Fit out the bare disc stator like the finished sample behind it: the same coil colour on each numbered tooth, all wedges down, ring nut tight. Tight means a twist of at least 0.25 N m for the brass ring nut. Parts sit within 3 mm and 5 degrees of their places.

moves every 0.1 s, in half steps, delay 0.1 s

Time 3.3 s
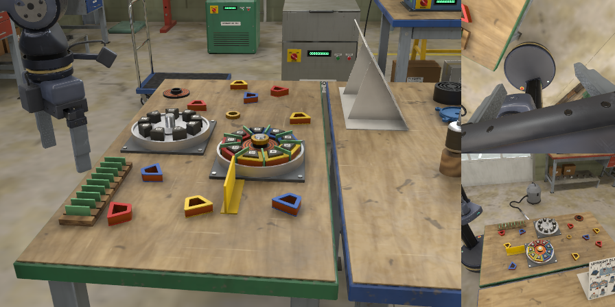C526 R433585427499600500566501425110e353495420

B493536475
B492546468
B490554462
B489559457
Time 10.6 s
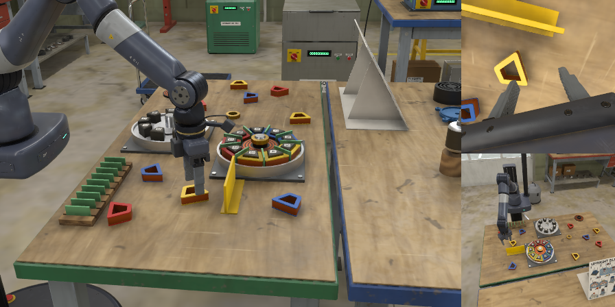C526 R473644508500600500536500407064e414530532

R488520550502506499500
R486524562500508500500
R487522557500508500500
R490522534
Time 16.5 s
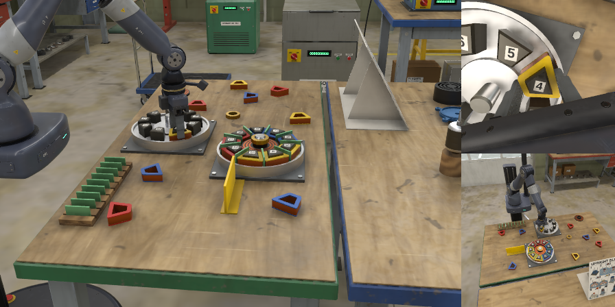C526 R456650598500600500538500407051e409523581

hold
hold
R499500498500500500514
R499498498
R499492498
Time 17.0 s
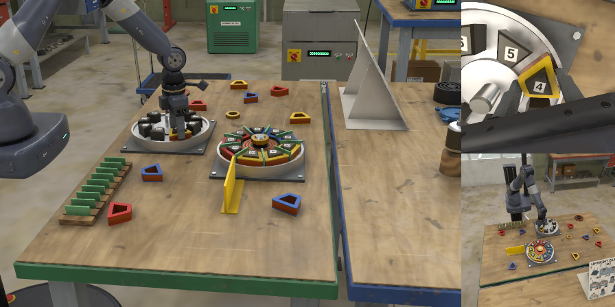C526 R456650598500600500538500407060e409523581

R497482499
R497466499
R495454493500498500500
R491458467500488500500
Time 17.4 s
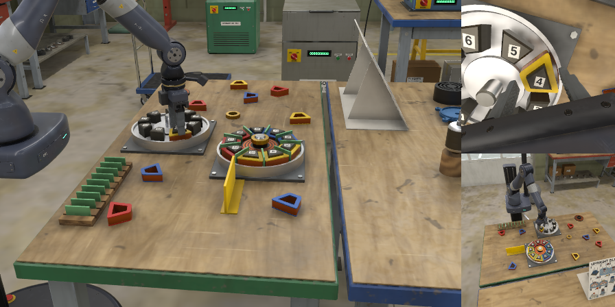C526 R456643597500600500539500408065e405519580

R483470436500476500500
R475486411500466500500
R470494394500460500500
R468500385500458500500
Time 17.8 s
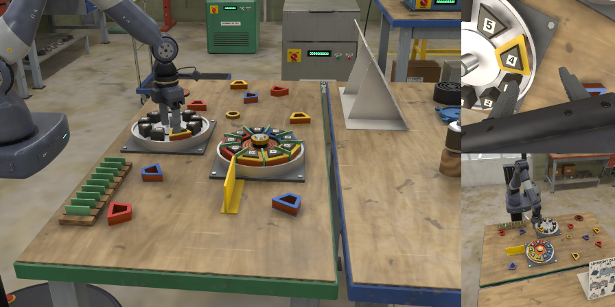C526 R451640579500600501559500420065e401513569

R468502385498456501500
R468504384498456501500
R468506384498456501500
R468508384499456498500
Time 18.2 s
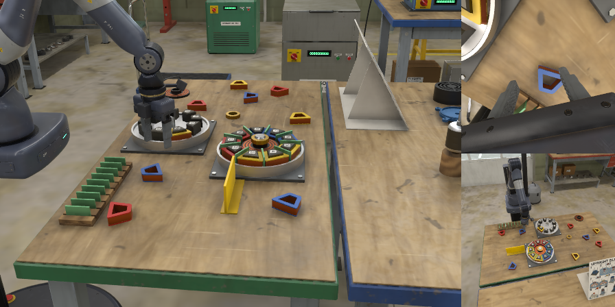C526 R445641554500600501582501443065e399511556

R469510387497456499500
R468512384498454501500
R468514385498456501500
R468518385498456501500
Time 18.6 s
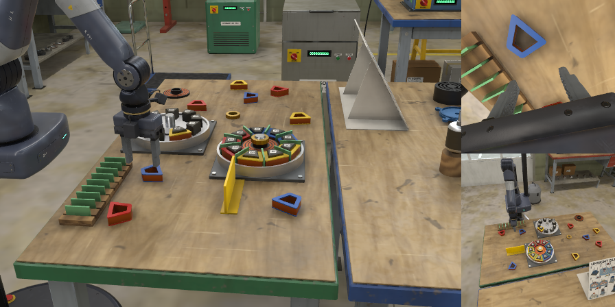C526 R438643529500600501596500473065e397512542

R470518389498456501500
R474518398498460501500
R477516412497468499500
R483512438497476499500
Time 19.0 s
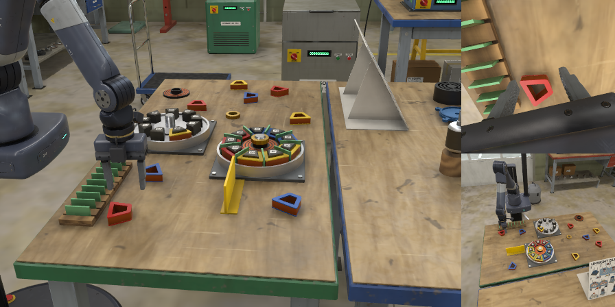C526 R432647508500600501600500502065e397515529

R489508457498482501500
R495502478
hold
hold
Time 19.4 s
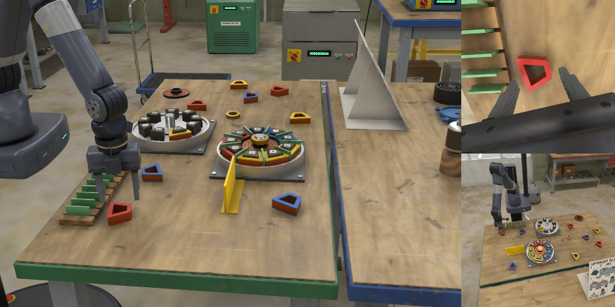C526 R431648502500600501599500510065e396516526

R498500501
hold
hold
R499500503
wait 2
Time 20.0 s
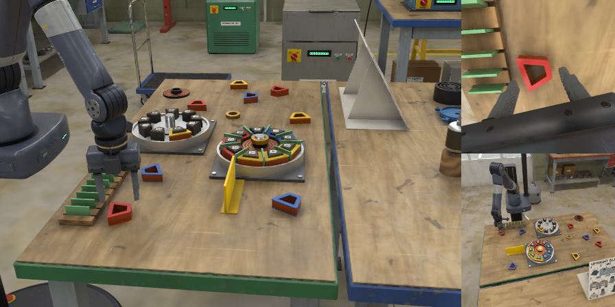C526 R431648502500600500600500510065e396516526

hold
R496514500
R494528500500502500500
R494536500
R496534500
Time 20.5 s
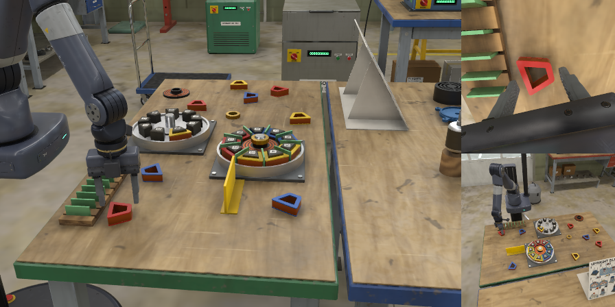C526 R430653502500600500600500509065e399519524

R498524501
R500512500
R500506500
hold
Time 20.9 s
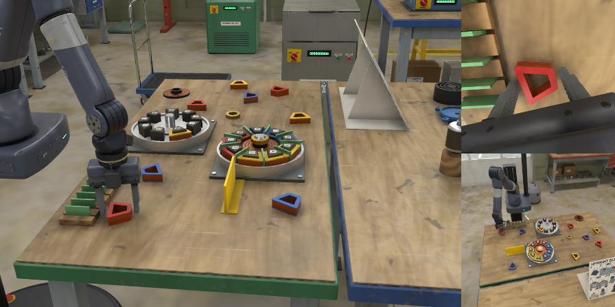C526 R430657502500600500600500509065e401522522

hold
R498498501500500500478
hold
R498500501
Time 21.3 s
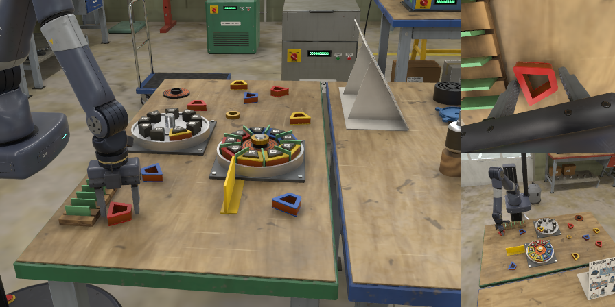C526 R430658502500600500600500509056e401522522

hold
hold
R500500500499500498492
hold
hold
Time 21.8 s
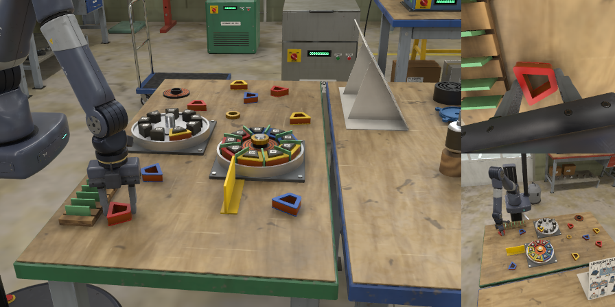C526 R430658502500600500600500509051e401522522

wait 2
R500494500
R500482504
R498460522500498500500
R499446546500494500500
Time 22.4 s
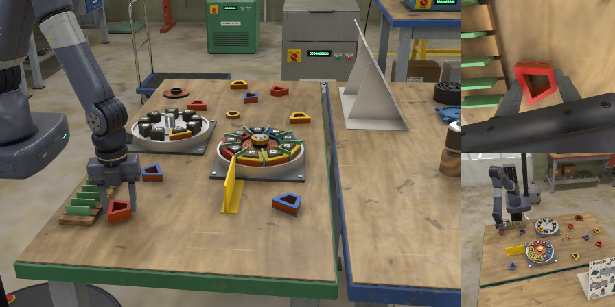C526 R430654504500600500600500510051e399519525

R501450582500490500500
R500466612500486500500
R501474625500484500500
R499476626502482499500
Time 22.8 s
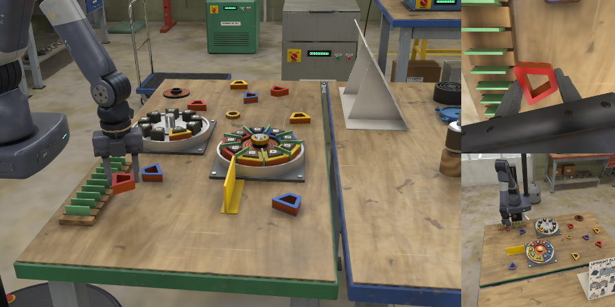C526 R430645526500600499598500519051e395511540

R499478626503482501500
R501480625503484501500
R502482627502484499500
R499484626502484499500
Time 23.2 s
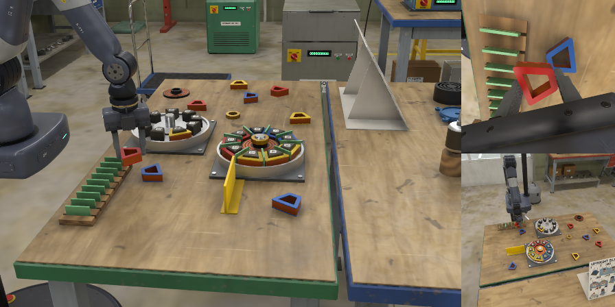C526 R430641553500600499595500531051e392507556

R501482629502482499500
R503482628502482499500
R501488625503484501500
R503494624503484501500
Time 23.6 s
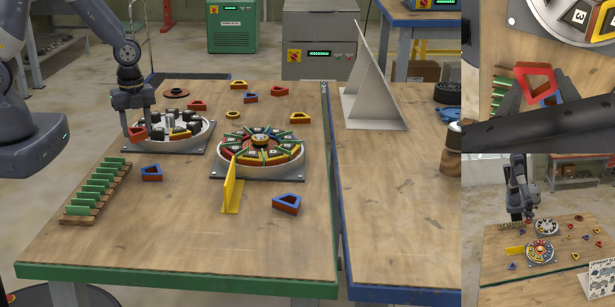C526 R431638581500600500590500543051e389506570

R503502618503484501500
R502506601502486499500
R500508575502490499500
R501508551502494499500
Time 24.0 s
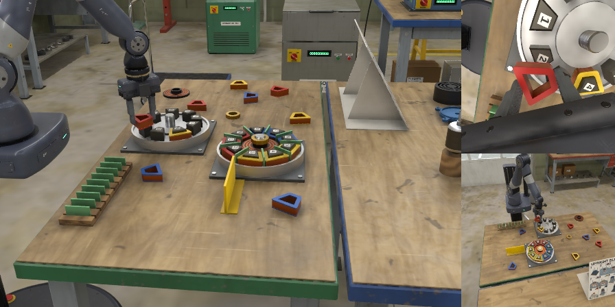C526 R431639603500600500585500552051e390509581

R501506523
hold
hold
hold
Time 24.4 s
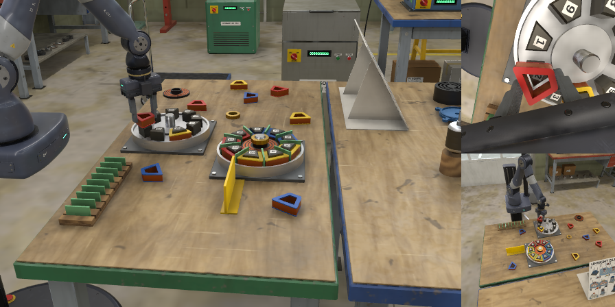C526 R431640606500600500585500553051e391510583

hold
hold
R499496498
R500496496
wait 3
R498500501
R496504502
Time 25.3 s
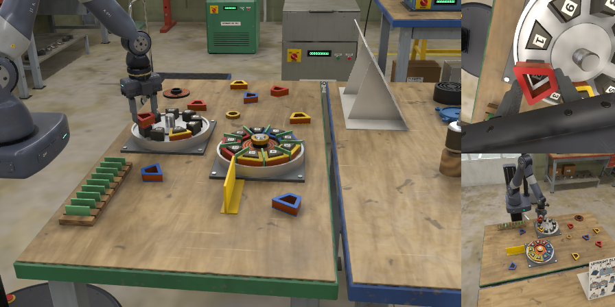C526 R431640606500600500585500553051e391510583

R496512502
R497518499
R499528498
R499532498
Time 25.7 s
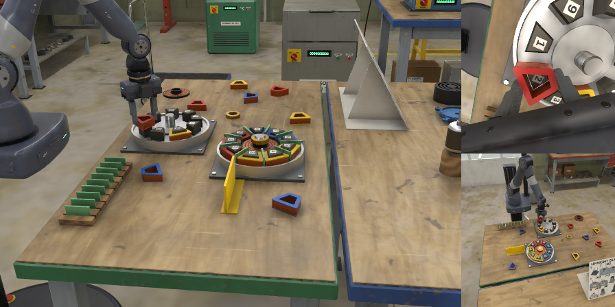C526 R431644606500600500585500553051e394513585

R499530498
R497524499500500500500
R497512499
hold
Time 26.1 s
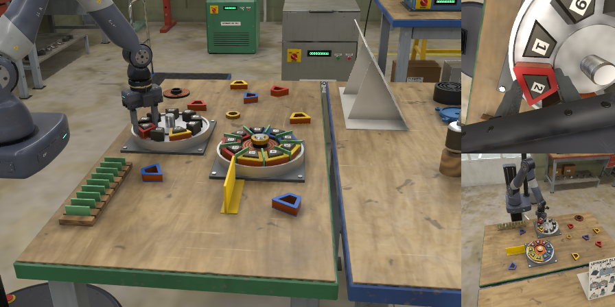C526 R431650606500600500585500553051e397516587

R499500498
hold
R499500498500500500515
R499500498500500500513
R499498498
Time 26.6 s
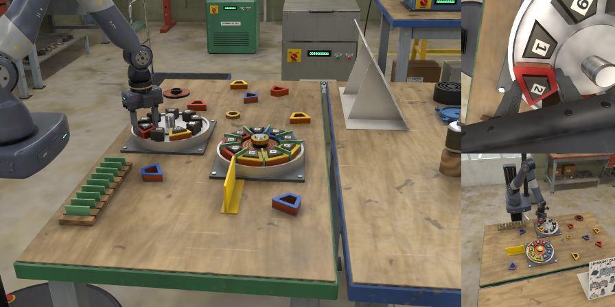C526 R431650606500600500585500553062e398516588

R497490499
R497482499
R499468498
R500456494
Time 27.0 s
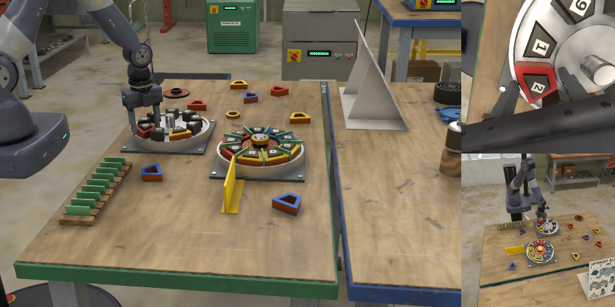C526 R431648606500600500585500553064e395514586

R504458468500504500500
R510472440500510500500
R514488412500514500500
R519500397500514500500
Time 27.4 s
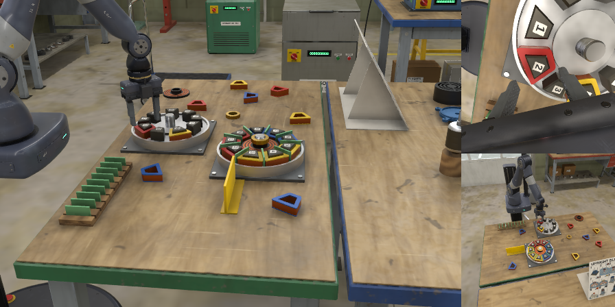C526 R433640597500600500587500549064e392509577

R519508388500514500500
R519512387500516500500
R518518389498516501500
R517522394497516499500
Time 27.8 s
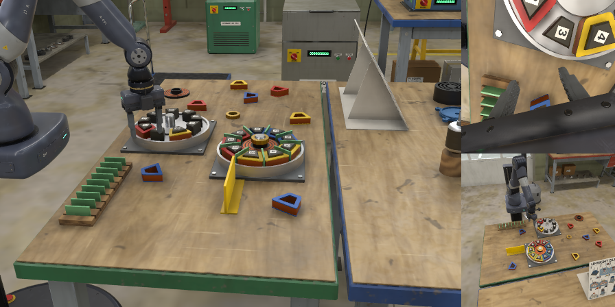C526 R437642574500600501592500538064e397510565

R517524404497514499500
R514522417499512498500
R510518440500508500500
R506512461498506501500
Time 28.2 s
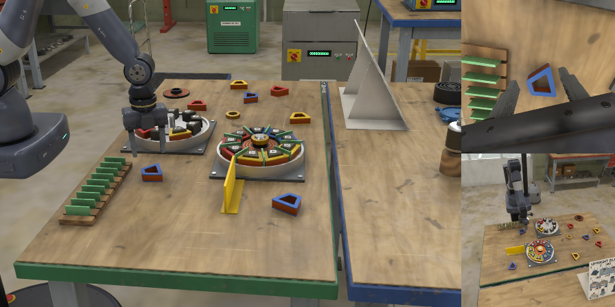C526 R441647554500600501596500529064e402514555

R502506480
hold
hold
hold
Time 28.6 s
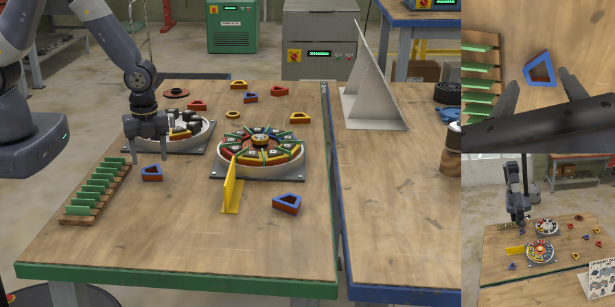C526 R441648551500600500596500527064e403514554

hold
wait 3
R499514498
R499528498
R499536498
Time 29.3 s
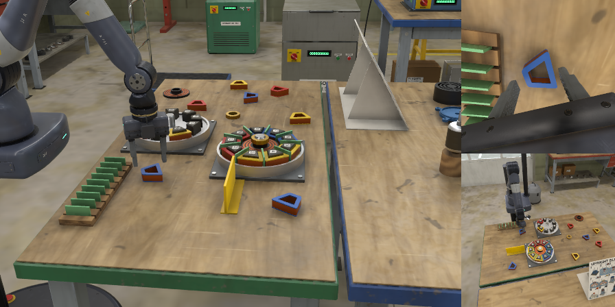C526 R441652550500600500596500527064e406516554

R499534498
R499524498
R499514498
hold
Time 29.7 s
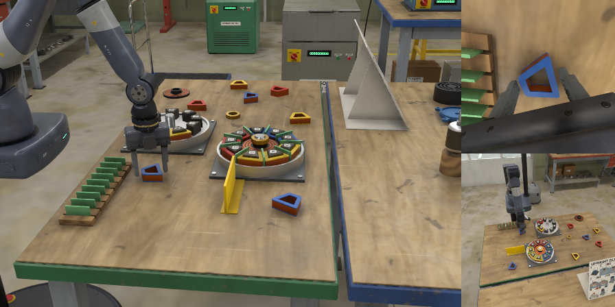C526 R442657550500600500596500527064e410520554

hold
R498498501500500500479
R498500501
hold
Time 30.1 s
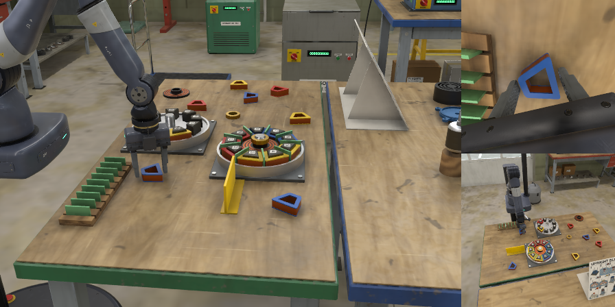C526 R441658550499600500596501527054e410520554

hold
hold
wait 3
R497492499
R499482503
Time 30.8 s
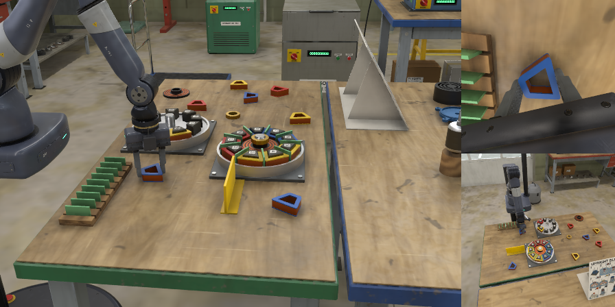C526 R441657550499600500596501527051e410520554

R506464526501496497500
R511450554501488497500
R517444579500482500500
R522446597500478500500
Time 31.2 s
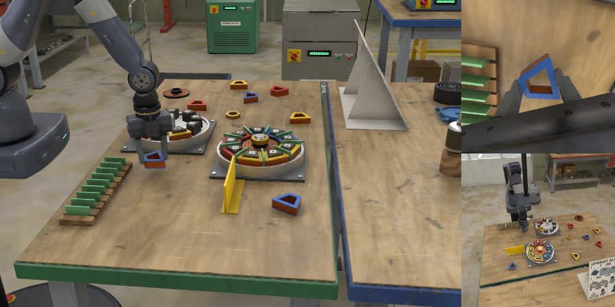C526 R444648561500600500594500535051e404515560

R524448607500476500500
R525456609500476500500
R526468611502476499500
R525478615503474501500
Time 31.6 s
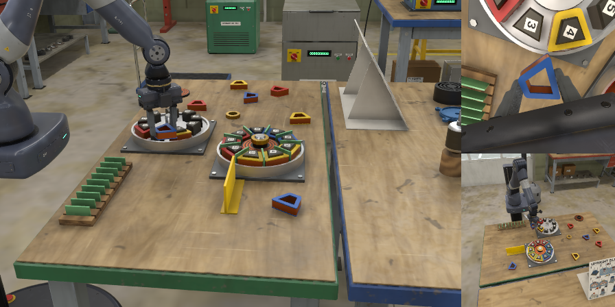C526 R450639585500600499586500551051e399513572

R526486617503474501500
R528488616502474499500
R528492616502474499500
R528498616500474500500
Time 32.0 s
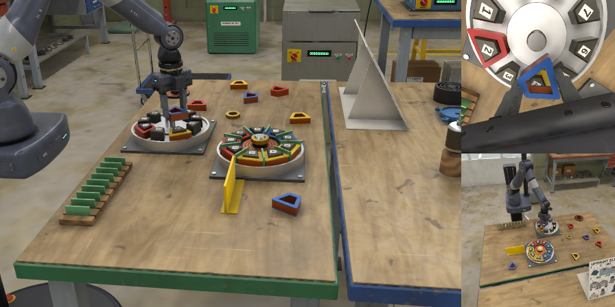C526 R456636611500600500574500567051e401518585

R523506603500478500500
R518512588502480499500
R514514561502486499500
R510516539502492499500
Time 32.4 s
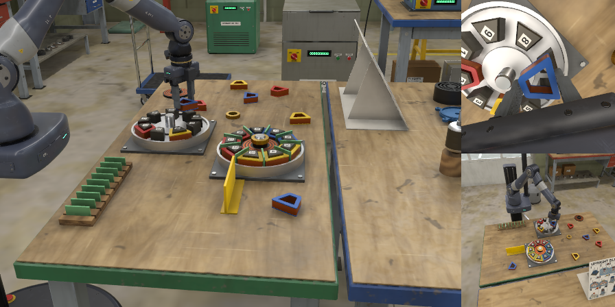C526 R460639631500600499563501578051e405526596

R503510518502496499500
hold
hold
hold
hold
